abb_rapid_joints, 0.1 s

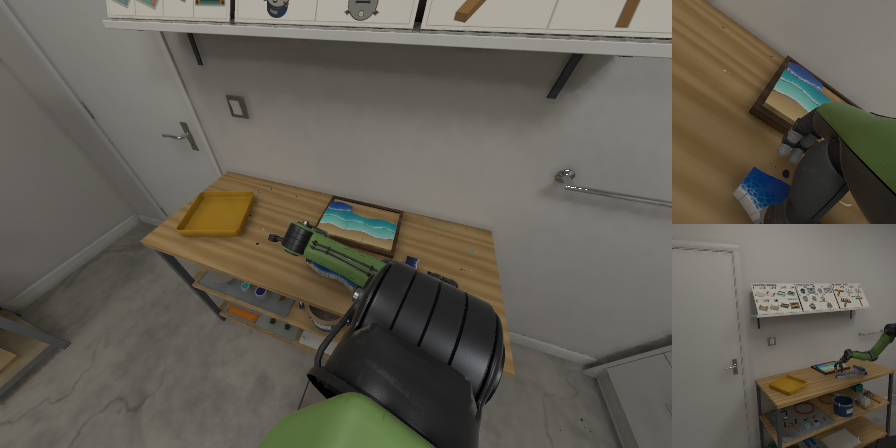R joints -1 36 113 -105 82, 405 -420 905, 1 0 -100, 19 -98 0, 56, tips 15 11 124, 24 82 126, 7 82 125, -10 40 66. Torso joints 768. Base. Head -57 46. Camera 94 -68 1524, 38 -59 -72, -84 -54 0
MoveAbsJ [-1.1,36.4,113.2,-105.2,82.3], vmax, fine, tool0;
g_MoveTo 56.2;
Set_thumb [14.7,11.0,124.4];
Set_index [23.6,82.1,125.5];
Set_middle [6.5,82.4,125.1];
Set_ring [-10.2,40.3,65.8];
Set_torso [767.8];
Set_base [0.0,0.0,0.0];
Set_head [-57.3,45.9];

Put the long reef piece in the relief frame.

MoveAbsJ [-9.1,39.3,120.3,-108.2,89.3], vmax, fine, tool0;
g_MoveTo 55.9;
Set_thumb [15.1,10.8,124.4];
Set_index [23.6,81.9,125.5];
Set_middle [6.5,82.2,125.1];
Set_ring [-10.3,40.5,65.7];
